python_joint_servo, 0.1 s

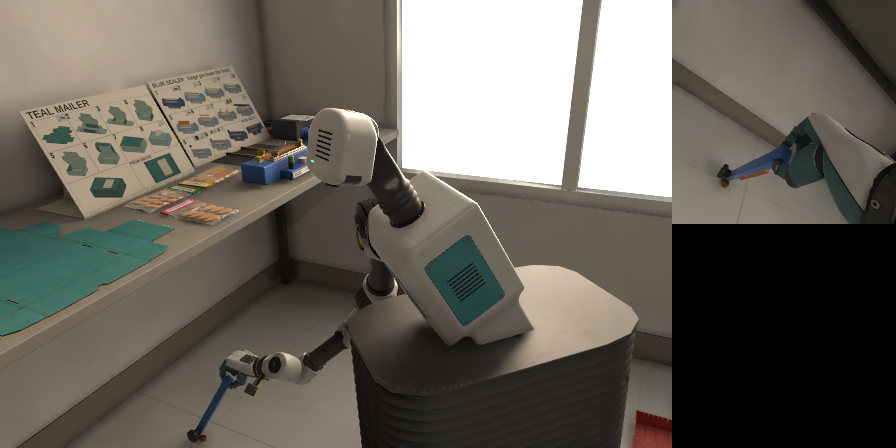R joints 19 26 59 -86 -33 135, 500 -518 267, 38 -41 -83, 57 -61 56, 6, tips 16 32 124, 16 60 125, 7 45 63, -10 43 56, -22 42 51. Torso joints 6. Base. Camera 522 827 1277, -24 -89 -38, -96 28 -5
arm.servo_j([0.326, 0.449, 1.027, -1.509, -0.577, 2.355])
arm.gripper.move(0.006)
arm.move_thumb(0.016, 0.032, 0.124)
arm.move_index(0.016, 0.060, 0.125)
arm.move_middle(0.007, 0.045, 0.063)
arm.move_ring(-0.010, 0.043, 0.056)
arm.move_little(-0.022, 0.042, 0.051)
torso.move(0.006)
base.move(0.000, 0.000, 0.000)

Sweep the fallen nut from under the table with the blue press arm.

arm.servo_j([0.274, 0.435, 1.115, -1.424, -0.594, 2.259])
arm.gripper.move(0.000)
arm.move_thumb(0.020, 0.062, 0.111)
arm.move_index(0.022, 0.029, 0.109)
arm.move_middle(0.006, 0.044, 0.063)
arm.move_little(-0.021, 0.041, 0.052)
